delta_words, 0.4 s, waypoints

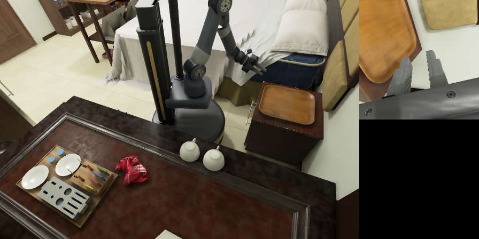R 474 749 1022, 82 42 -39, 38 -91 -18, 24. Base. Camera 996, -6 75 65, 100 8 0

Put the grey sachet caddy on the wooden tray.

R right 1 up 13 tipaway 0 B500500500
